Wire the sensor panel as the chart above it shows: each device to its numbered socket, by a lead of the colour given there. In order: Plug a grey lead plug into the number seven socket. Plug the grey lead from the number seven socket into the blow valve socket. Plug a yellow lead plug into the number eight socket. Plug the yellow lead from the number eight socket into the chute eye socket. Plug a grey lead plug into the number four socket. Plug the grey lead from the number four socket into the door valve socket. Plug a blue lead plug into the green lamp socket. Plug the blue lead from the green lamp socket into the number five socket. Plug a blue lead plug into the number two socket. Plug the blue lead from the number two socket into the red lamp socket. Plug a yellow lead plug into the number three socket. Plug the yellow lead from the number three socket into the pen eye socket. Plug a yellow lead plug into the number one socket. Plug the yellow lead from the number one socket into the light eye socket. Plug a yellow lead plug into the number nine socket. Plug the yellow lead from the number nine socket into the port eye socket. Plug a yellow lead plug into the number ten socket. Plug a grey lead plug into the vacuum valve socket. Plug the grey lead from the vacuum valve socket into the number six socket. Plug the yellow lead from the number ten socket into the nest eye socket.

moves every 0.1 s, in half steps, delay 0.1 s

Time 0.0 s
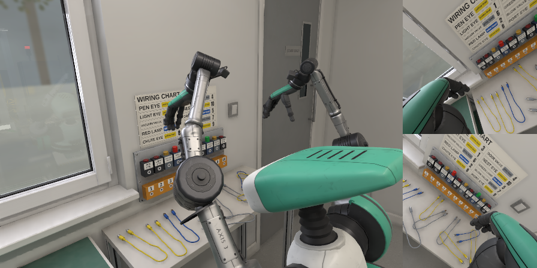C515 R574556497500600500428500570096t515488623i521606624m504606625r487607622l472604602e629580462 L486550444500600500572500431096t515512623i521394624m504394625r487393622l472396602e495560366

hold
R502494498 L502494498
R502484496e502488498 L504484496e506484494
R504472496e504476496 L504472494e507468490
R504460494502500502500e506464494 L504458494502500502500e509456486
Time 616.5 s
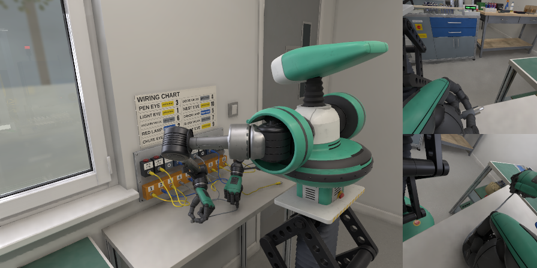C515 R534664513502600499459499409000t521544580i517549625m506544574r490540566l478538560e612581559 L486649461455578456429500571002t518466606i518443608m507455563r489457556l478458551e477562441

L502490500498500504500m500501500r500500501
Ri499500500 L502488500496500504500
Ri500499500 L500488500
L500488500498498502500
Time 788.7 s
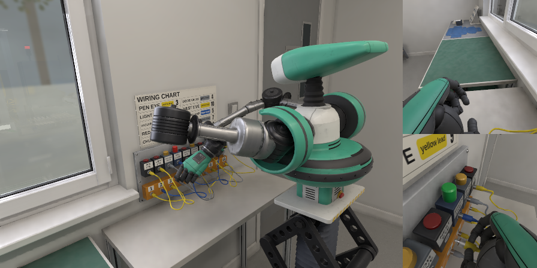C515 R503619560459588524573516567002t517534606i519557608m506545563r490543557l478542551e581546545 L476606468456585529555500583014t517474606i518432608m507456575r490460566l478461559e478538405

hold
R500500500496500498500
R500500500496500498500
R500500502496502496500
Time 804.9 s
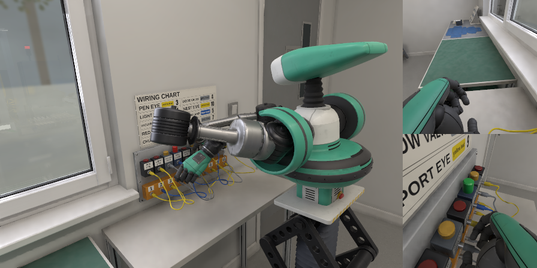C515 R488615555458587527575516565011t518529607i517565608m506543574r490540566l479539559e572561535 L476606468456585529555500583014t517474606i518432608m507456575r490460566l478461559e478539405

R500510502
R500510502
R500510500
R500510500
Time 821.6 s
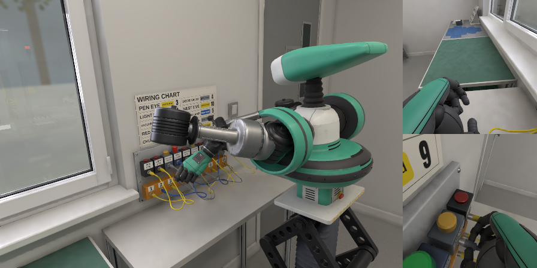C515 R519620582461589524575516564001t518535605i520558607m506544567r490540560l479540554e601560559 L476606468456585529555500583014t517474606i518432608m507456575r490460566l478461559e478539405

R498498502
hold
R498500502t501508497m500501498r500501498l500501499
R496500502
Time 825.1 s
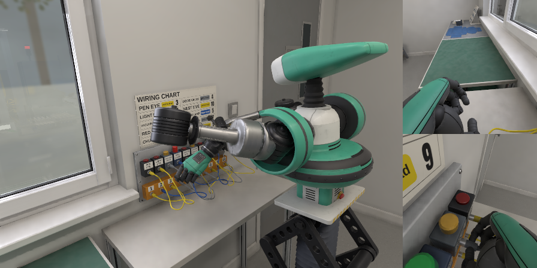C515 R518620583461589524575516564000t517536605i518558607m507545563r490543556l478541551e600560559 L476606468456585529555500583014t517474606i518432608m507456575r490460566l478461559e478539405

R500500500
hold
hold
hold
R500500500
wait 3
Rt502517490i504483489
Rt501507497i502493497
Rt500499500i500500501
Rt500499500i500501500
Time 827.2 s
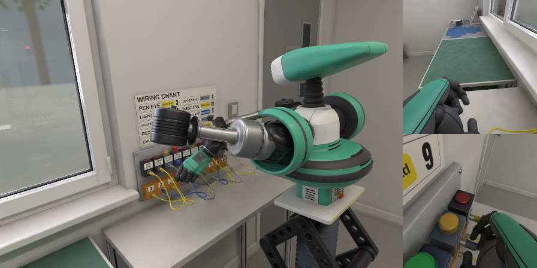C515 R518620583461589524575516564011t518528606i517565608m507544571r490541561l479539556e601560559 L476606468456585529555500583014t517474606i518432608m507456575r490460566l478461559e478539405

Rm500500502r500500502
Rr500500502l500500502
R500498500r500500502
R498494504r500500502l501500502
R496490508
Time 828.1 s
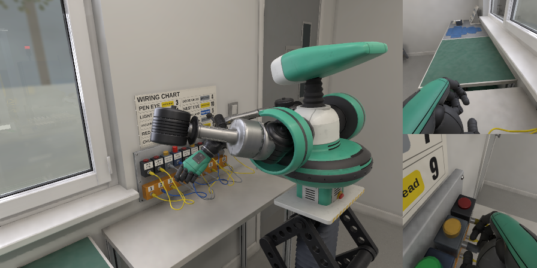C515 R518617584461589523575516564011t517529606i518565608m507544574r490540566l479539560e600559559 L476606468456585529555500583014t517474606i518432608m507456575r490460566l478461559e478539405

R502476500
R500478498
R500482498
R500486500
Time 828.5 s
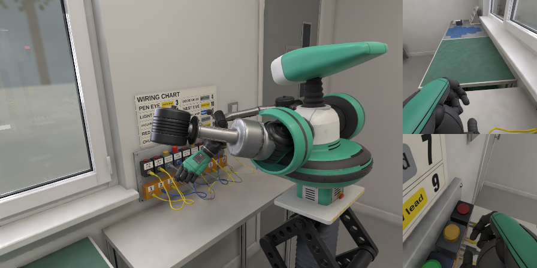C515 R518612583461589524575516564011t517529606i518565608m507544574r490540566l479539560e601557559 L476606468456585529555500583014t517474606i518432608m507456575r490460566l478461559e478539405

R500490500
R500496500
hold
hold
R504496496t500495500i500505499 Lt499505500i499495500
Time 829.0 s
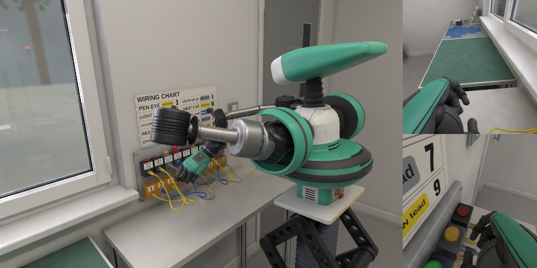C515 R518610583461589524575516564011t517529606i518565608m507544574r490540566l479539560e601556559 L476606468456585529555500583014t517474606i518432608m507456575r490460566l478461559e478539405

R509492490t499490501i499510500 Lt498511502i499490500
R513488485t498485504i498515504 Lt497514507i498485507
R517486483t497484511i498517512 Lt498515514i498483516
R519484479t498485515i498517516 Lt499516515i499486515
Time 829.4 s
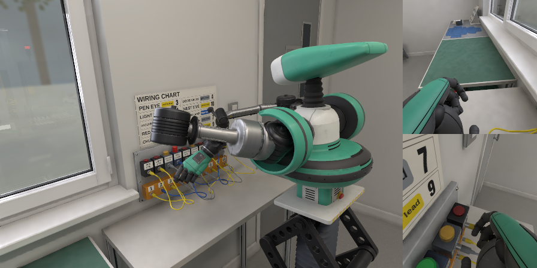C515 R520609581461589524575516564029t516517609i516578611m507544574r490540566l479539560e602555560 L476606468456585529555500583032t515485611i516420613m507456575r490460566l478461559e478539405

R521482475t501483513i500514512 Lt502518511i500484509
R526480471t501482507i500516505 Lt501518503i500488502
R530482468t502485502i500513500e518482505 Lt500513500i500488499
R532490468500504498500t500491500e516472503
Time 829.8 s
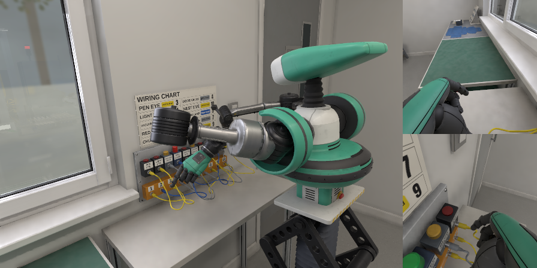C515 R525605575461589524575516564062t516495624i515600625m507544574r490540566l479539560e606554561 L476606468456585529555500583064t516507624i515400625m507456575r490460566l478461559e478539405

R534498472502508498500t499495499e510470501
R535504480502514498500e510474501
R539504488504516498500e512474501 Lt500501500
R542506496504516498500e514472501
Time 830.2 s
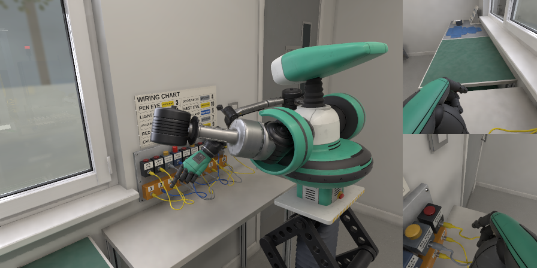C515 R532604570463589528579514559071t515488623i515604624m507544574r490540566l479539560e609548562 L476606468456585529555500583071t515512623i515394624m507456575r490460566l478461559e478539405

R546508501504516498500e520474501
R550506505504516500500e520472499
R554510507504516498500e520474499
R555514511504516498500e526480501
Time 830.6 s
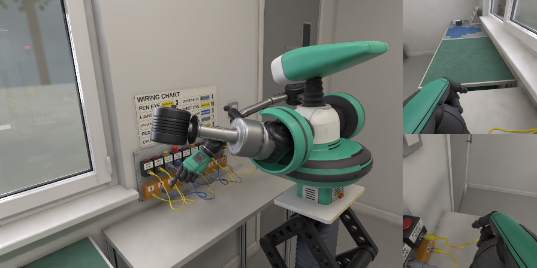C515 R543606571467588535586512550071t515488623i515604624m507544574r490540566l479539560e613542562 L476606468456585529555500583072t515512623i515394624m507456575r490460566l478461559e478539405

R555512515506518498500e530488504
R555516515506518498500
R555518515504516498500
R553512513504516498500
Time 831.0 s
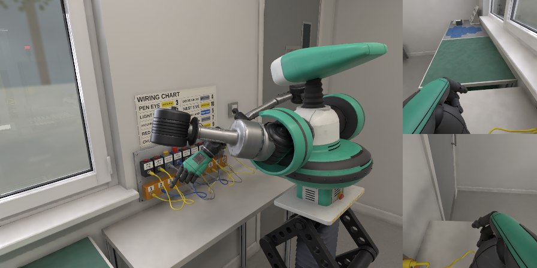C515 R555610574473586543592510539071t515488623i515604624m507544574r490540566l479539560e619540563 L476606468456585529555500583072t515512623i515394624m507456575r490460566l478461559e478540405

R552516509504516498500
R550518507504518498500
R548518505504520498500
R544518502502522498500
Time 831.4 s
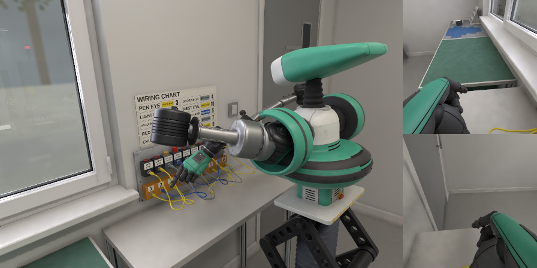C515 R566613576479585548596508527071t515488623i515604624m507544574r490540566l479539560e626542564 L476606468456585529555500583072t515512623i515394624m507456575r490460566l478461559e478539405

R540520502500526498500
R538520502500528496500
R538520502500528496500
R538520500500526498500
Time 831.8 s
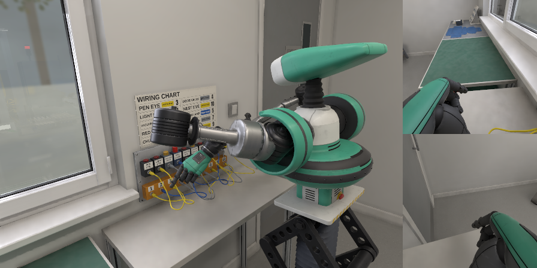C515 R576617577490585552599506509071t515488623i515604624m507544574r490540566l479539560e628545565 L476606468456585529555500583072t515512623i515394624m507456575r490460566l478461559e478539405

R540522500500526498500
R540524500498526496500
R538524500498528496500
R536526500500528498500
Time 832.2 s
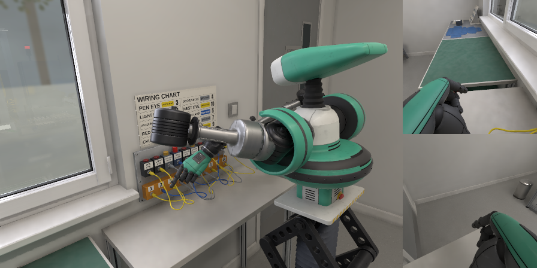C515 R585622577503585552599504489071t515488623i515604624m507544574r490540566l479539560e631548565 L476606468456585529555500583072t515512623i515394624m507456575r490460566l478461559e478539405

R536528500500526498500
R536530500500526498500e508510500
R534530500498526498500
R530528500498524498500
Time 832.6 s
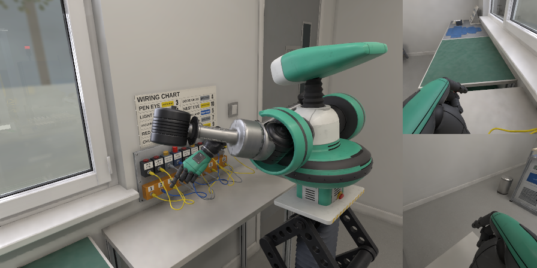C515 R593628577514585551595502469071t515488623i515604624m507544574r490540566l479539560e633552566 L476606468456585529555500583072t515512623i515394624m507456575r490460566l478461559e478539405

R526526499500522498500
R520520499500518498500
R518518499500514498500
R514514499500510498500
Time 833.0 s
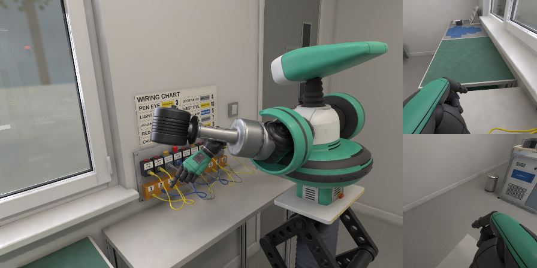C515 R598634577523585548589501455071t515488623i515604624m507544574r490540566l479539560e634555566 L476606468456585529555500583072t515512623i515394624m507456575r490460566l478461559e478539405

R508508498500506500500
hold
R500502500500502500500
R500500500
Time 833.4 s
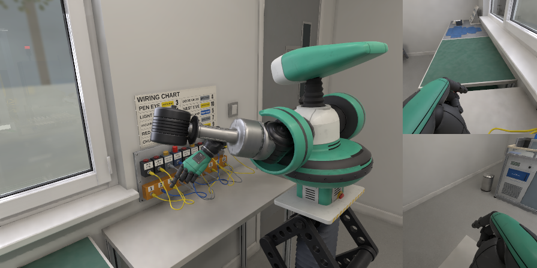C515 R600635577526585547588500452071t515488623i515604624m507544574r490540566l479539560e635556566 L476606468456585529555500583072t515512623i515394624m507456575r490460566l478461559e478539405

hold
hold
hold
hold
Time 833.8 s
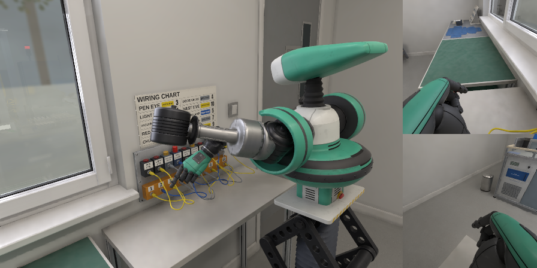C515 R600636577526585547587500451071t515488623i515604624m507544574r490540566l479539560e635556566 L476606468456585529555500583072t515512623i515394624m507456575r490460566l478461559e478539405

hold
hold
hold
hold
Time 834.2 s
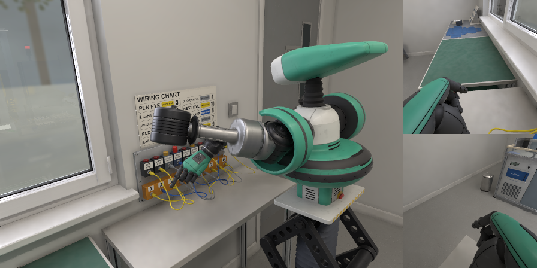C515 R600636577526585547587500451071t515488623i515604624m507544574r490540566l479539560e635556566 L476606468456585529555500583072t515512623i515394624m507456575r490460566l478461559e478539405

hold
hold
hold
hold
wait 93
done
